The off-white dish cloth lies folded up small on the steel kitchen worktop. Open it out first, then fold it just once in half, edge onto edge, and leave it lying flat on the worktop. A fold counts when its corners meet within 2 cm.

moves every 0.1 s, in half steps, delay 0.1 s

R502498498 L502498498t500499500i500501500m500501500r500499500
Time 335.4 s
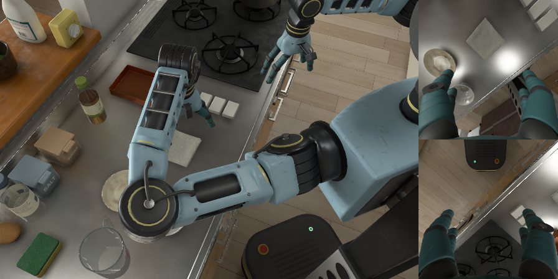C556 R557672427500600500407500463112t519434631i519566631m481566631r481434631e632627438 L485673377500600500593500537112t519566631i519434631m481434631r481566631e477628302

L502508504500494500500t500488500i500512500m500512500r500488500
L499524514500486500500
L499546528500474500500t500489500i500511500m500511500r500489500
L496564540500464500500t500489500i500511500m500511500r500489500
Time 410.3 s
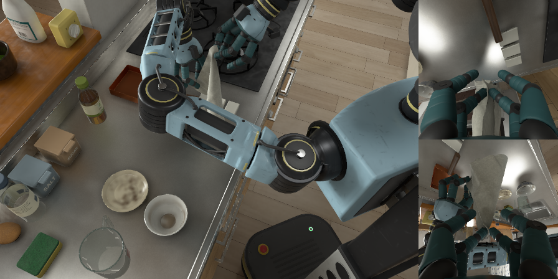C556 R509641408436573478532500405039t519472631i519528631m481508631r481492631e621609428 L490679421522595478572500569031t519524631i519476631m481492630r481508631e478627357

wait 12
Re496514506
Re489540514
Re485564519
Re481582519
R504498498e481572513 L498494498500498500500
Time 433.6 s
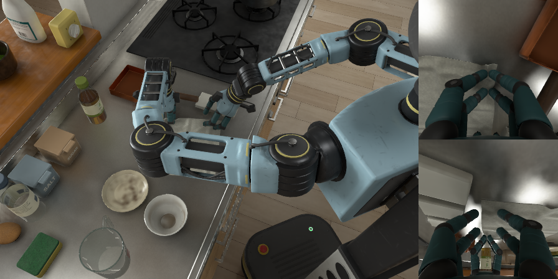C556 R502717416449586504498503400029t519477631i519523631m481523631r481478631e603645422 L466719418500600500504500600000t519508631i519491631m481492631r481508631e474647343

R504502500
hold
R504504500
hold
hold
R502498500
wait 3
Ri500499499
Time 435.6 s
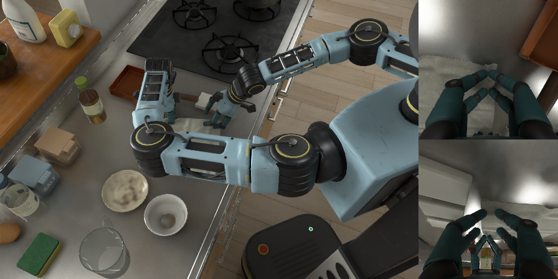C556 R503716416449586503498503400010t519492631i519518633m481523631r481478631e603645422 L466719418500600500504500600000t519508631i519491631m481492631r481508631e474647343

hold
Ri500497500
hold
Ri500497500
hold
Ri500497500
Rt500488501i500505498m500496500r500503500
R502498500t500481501i500515498m500503500r500496500
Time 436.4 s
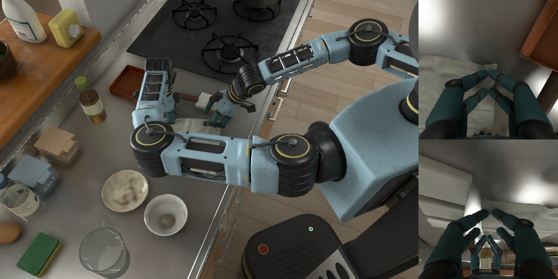C556 R503716416450586503498503400004t519493631i519513633m481523631r481478631e603645422 L466719418500600500504500600000t519508631i519491631m481492631r481508631e474647343

R502494498500500500500t500483500i500517497m500504500r500496500
R502492494498500500500i500515498
R503492488496500500500i500504500
R503496486494500500500i500498501
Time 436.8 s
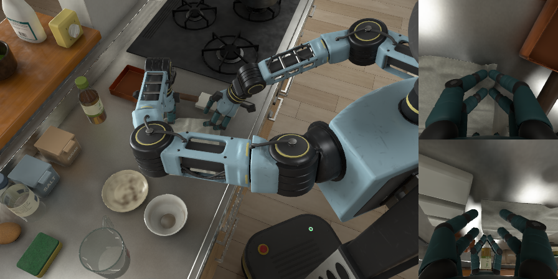C556 R502716415450586503498502400039t519474631i519530630m481525631r481475631e603645422 L466719418500600500504500600000t519508631i519491631m481492631r481508631e474647343

R503498484
R503500486
hold
hold
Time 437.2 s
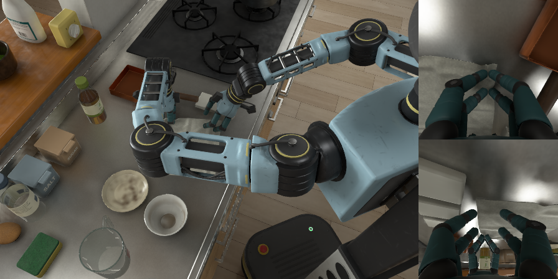C556 R502716413450587501498500400036t519474631i519527631m481526631r481474631e603645422 L466719418500600500504500600000t519508631i519491631m481492631r481508631e474647343

R502500496
R502502498
hold
R504502498
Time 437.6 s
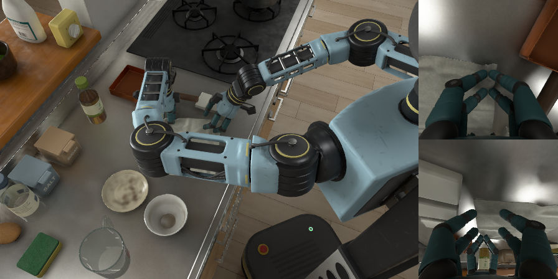C556 R502716413450587501498500400036t519474631i519526631m481526631r481474631e603645422 L466719418500600500504500600000t519508631i519491631m481492631r481508631e474647343

R504502498
hold
hold
R502502498
hold
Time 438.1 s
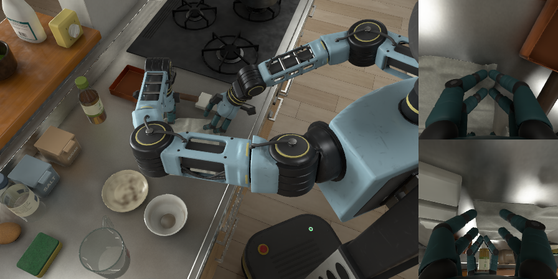C556 R502717413450587501498500400036t519474631i519526631m481526631r481474631e603645422 L466719418500600500504500600000t519508631i519491631m481492631r481508631e474647343

R502502498
hold
hold
R502504500
hold
R502498498
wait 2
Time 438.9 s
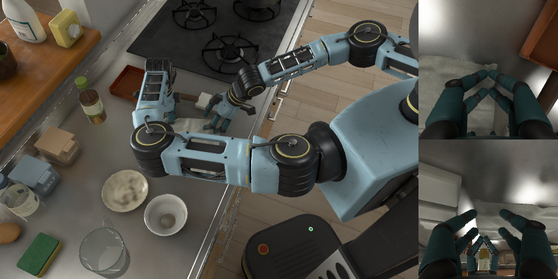C556 R502717413450587501498500400036t519474631i519526631m481526631r481474631e603646422 L466719418500600500504500600000t519508631i519492631m481492631r481508631e474647343

Rt500500501
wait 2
R504500500t500499500i500495500
Rt500502500i500497501
Rt500506501i500497501
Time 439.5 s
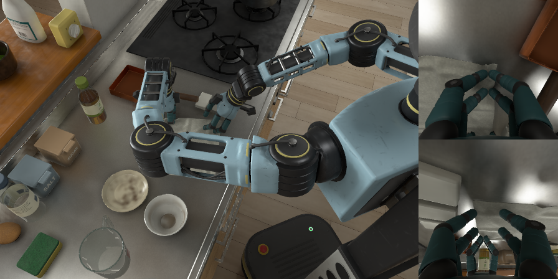C556 R502717413450587501498500400034t519474632i519524631m481526631r481474631e603645422 L466719418500600500504500600000t519508631i519491631m481492631r481508631e474647343

Ri500497501
hold
Ri500497501
R502502496500500500500i500496500
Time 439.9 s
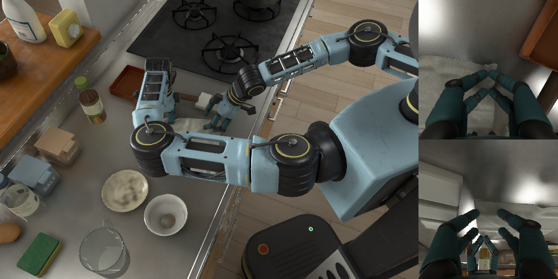C556 R503717413450587501498500400027t518478633i519521632m481526631r481474631e603645422 L466719418500600500504500600000t519508631i519491631m481492631r481508631e474647343

Ri500496500
R502502498i500496500
hold
hold
Ri500499500
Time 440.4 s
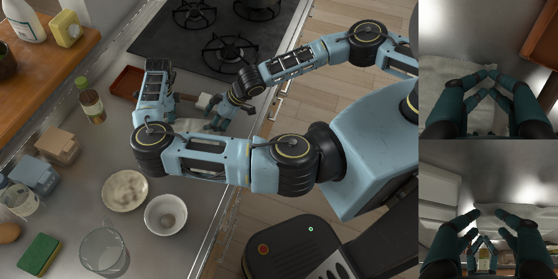C556 R503717413450587501498500400022t518480633i519518632m481526631r481474631e603645422 L466719418500600500504500600000t519508631i519492631m481492631r481508631e474647343

Rt500500501
R502500500i500500501
Rt500499500
Rt500498500
hold
Rt500501500i500497500
hold
Ri500497499
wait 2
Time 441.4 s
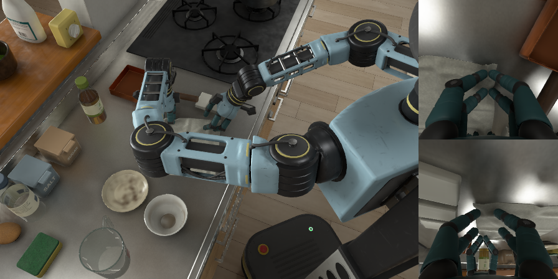C556 R503717413450587501498500400019t518480633i519515632m481526631r481474631e603645422 L466719418500600500504500600000t519508631i519491631m481492631r481508631e474647343

Ri500499500
Rt500511498i500489497
Rt500517497i500488497
Ri500488497
Rt500509498i500495499
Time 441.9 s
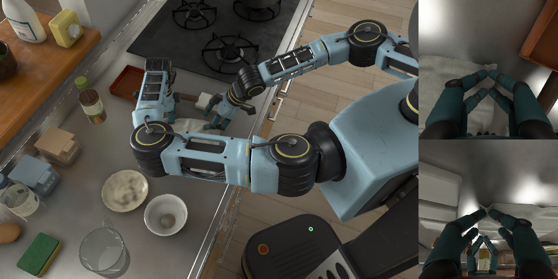C556 R502717413450587501498500400000t518492632i519508631m481526631r481474631e603645422 L466719418500600500504500600000t519508631i519492631m481492631r481508631e474647343

Rt500508497i500497499
Rt500510496i500498499
Rt500511496
Ri500495498
Ri500490496
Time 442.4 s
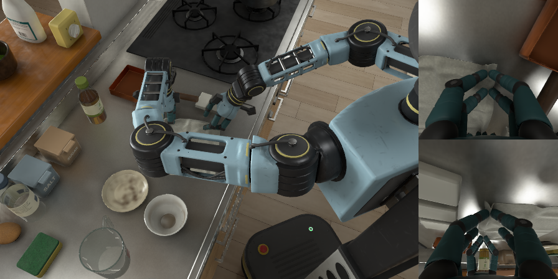C556 R502717413450587501498500400000t518496631i519511632m481526631r481474631e603645422 L466719418500600500504500600000t519508631i519492631m481492631r481508631e474647343

Ri500486494
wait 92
R502496498 L502494498
R502492498 L502490498
R502486496 L502482498
R502480494i500491497 L502476496
R502476494i500494498 L502472494
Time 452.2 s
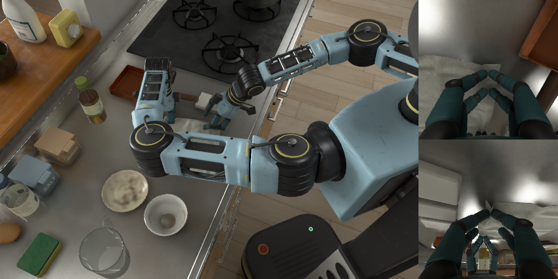C556 R502716413450587501498500400000t518496631i519511632m481526631r481474631e603645422 L466718418500600500504500600000t519508631i519492631m481492631r481508631e473647343

R502476492500498500500 L502474492
Ri500495498 L502480494
R504490496
hold
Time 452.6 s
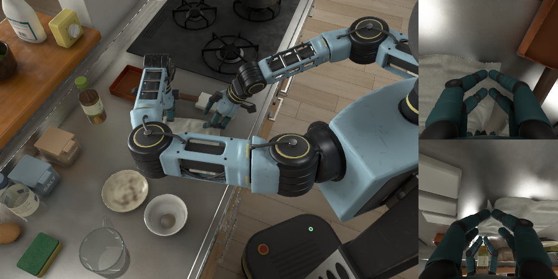C556 R502713412450587501499500400000t518497631i519512632m481526631r481474631e603643422 L466714417500600500504500600000t519508631i519492631m481492631r481508631e473646342

hold
hold
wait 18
Lt500506500i500495500m500494500r500506500
L502502498500502500500t500512500i500489500m500489500r500511500
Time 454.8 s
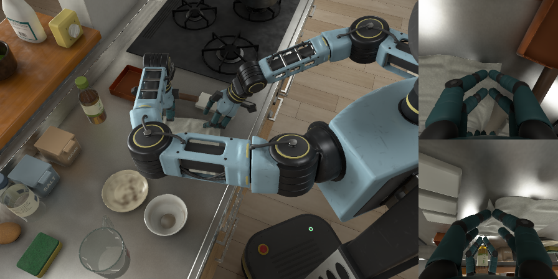C556 R502712412450587501499500400000t518498631i519513632m481526631r481474631e603643422 L466714417500600500504500600002t519509631i519491631m481491631r481509631e473646342

L502506498500504500500
L504508500500506500500m500493500r500507500
L504510500500506500500
L504510500500508500500
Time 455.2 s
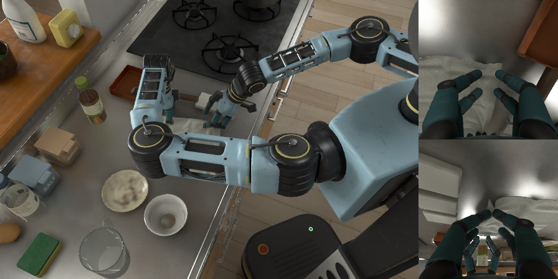C556 R502712412450587501499500400000t518498631i519513632m481526631r481474631e603643422 L466715417500600500507500600022t519520631i519481631m481481631r481519631e473646342

L504510498
L502510498500506500500
L502510498
L502510498
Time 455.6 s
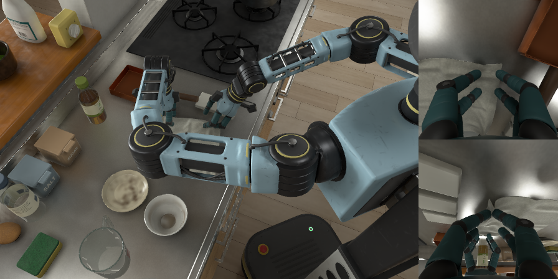C556 R502712412450587501499500400000t518498631i519513632m481526631r481474631e603643422 L466717417500600500510500600023t519520631i519481631m481481631r481519631e473647342

L502508500
L502506500
hold
L502502498
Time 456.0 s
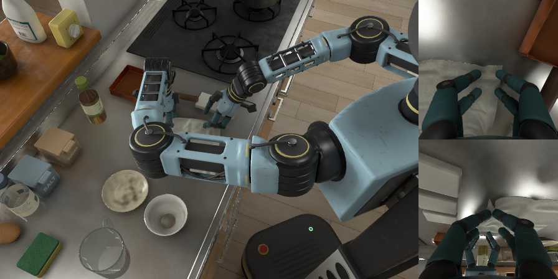C556 R502712412450587501499500400000t518498631i519513632m481526631r481474631e603643422 L466719417500600500510500599023t519520631i519481631m481481631r481519631e474647343

hold
hold
L504500498
hold
L504502498
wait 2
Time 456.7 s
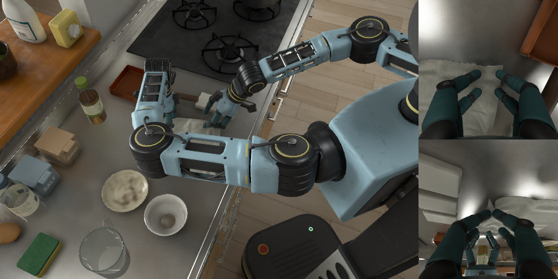C556 R502712412450587501499500400000t518498631i519513632m481526631r481474631e603643422 L466719417500600500510500599022t519520631i519481631m481481631r481519631e474647343

L502502498
hold
hold
hold
L502498498
hold
Li500499500
Lr500501500
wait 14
L502500500t500500499
hold
hold
Lt500500501i500501500r500499500
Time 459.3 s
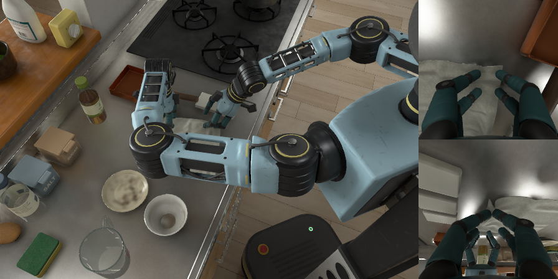C556 R502712412450587501499500400000t518498631i519513632m481526631r481474631e603643422 L466719417500600500510500599023t519520631i519480631m481481631r481519631e474647343

Lt500501501m500502500r500498500
L502500498t500497499i500507498m500507498r500493498
Lt500493498i500512496m500512496r500488496
Lt500495499i500508498m500508498r500492498
Lt500498500i500503500m500503500r500497500
Lr500501501
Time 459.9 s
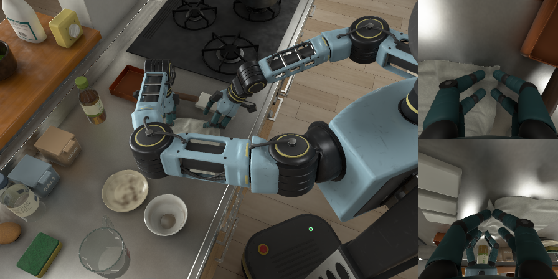C556 R502712412450587501499500400000t518498631i519513632m481526631r481474631e603643422 L466720417500600500510500599009t519514630i519489629m481490629r481511629e474647343

Li500498501m500498501r500502501
Lt500498501i500499502m500498502r500502502
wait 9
Lt500496500i500504500m500504500r500496500
hold
hold
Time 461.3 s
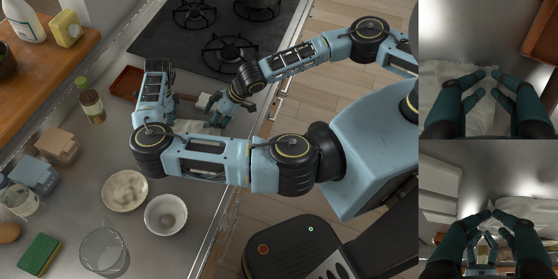C556 R502712412450587501499500400000t518498631i519513632m481526631r481474631e603643422 L466719417500600500510500599005t519511631i519490631m481489631r481511631e474647343

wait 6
L502498498
L502494498
L502486496500502502500
L504478496
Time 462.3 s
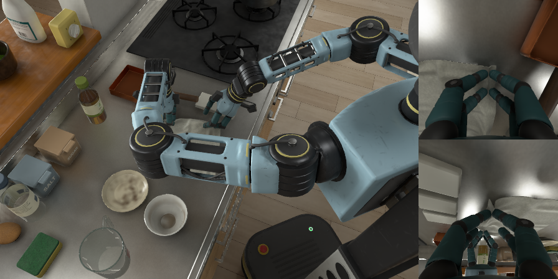C556 R502713412450587501499500400000t518498631i519513632m481526631r481474631e603643422 L466719417500600500510500599001t519509631i519492631m481491631r481509631e473647342

L504474494
L504472492
L502476492
L502480494
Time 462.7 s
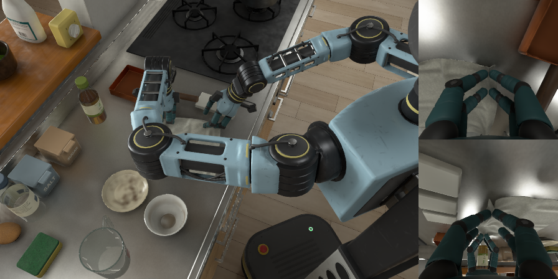C556 R502712412450587501499500400000t518498631i519513632m481526631r481474631e603643422 L466716416499600500511500599001t519509631i519492631m481491631r481509631e473646341

L502486496
hold
hold
hold
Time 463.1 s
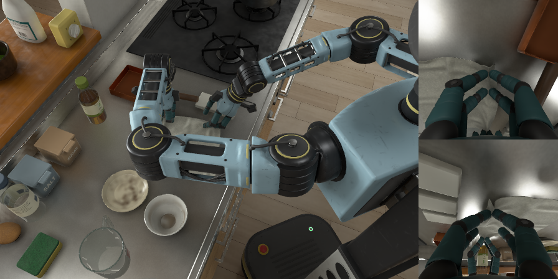C556 R502712412450587501499500400000t518498631i519513632m481526631r481474631e603643422 L466714416500600500511500599001t519509631i519492631m481491631r481509631e473645340

hold
hold
R502486492502498502500 L502488492504500500500
R503472484504496504500 L501478484506500498500
R501454470506494508500 L499462470510498498500
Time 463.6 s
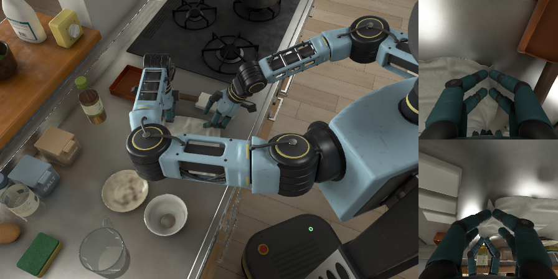C556 R502711411450586501499501400000t518498631i519513632m481526631r481474631e603642423 L466713415500600501511499599001t519509631i519492631m481491631r481509631e473645339

R500442454507492512500 L496450456512498499500
R499442440509490514500 L495446440514498499500
R497448430509488514500 L493448428514500497500
R496460422509486514500 L492460420514500497500
